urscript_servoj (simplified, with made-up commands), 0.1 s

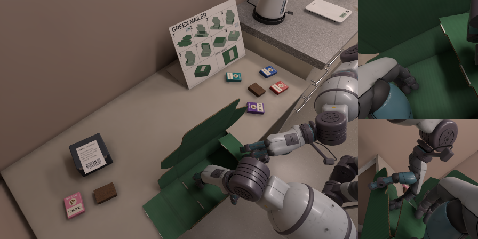R joints 53 -3 -92 98 -17 -58 46, 427 443 909, 53 25 -81, 34 81 48, 38, tips 21 33 152, 30 92 154, 6 91 154. L joints -4 37 26 104 42 -80 -5, 440 604 836, -22 -2 -97, -97 -11 22, 102, tips 21 3 153, 30 -118 154, 6 -120 154. Torso joints 554. Base. Camera 353 897 1628, 40 -43 -81, -72 -69 0
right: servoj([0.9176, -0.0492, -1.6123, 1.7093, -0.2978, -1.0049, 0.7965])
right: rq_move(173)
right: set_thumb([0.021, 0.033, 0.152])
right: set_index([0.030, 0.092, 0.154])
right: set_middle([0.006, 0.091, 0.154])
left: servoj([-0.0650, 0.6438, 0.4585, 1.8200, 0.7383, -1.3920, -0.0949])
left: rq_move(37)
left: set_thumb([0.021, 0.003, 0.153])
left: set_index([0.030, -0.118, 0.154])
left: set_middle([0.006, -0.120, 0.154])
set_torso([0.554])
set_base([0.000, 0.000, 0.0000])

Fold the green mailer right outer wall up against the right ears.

right: servoj([0.9738, -0.0636, -1.6218, 1.6573, -0.1259, -0.9589, 0.6497])
right: rq_move(169)
right: set_thumb([0.023, 0.033, 0.151])
right: set_index([0.030, 0.082, 0.152])
right: set_middle([0.006, 0.086, 0.153])
left: servoj([-0.0203, 0.6663, 0.4098, 1.7572, 0.7399, -1.4399, -0.0823])
left: rq_move(53)
left: set_thumb([0.023, -0.005, 0.154])
left: set_index([0.029, -0.117, 0.154])
left: set_middle([0.005, -0.123, 0.157])
set_torso([0.551])
set_base([0.000, 0.000, -0.0007])
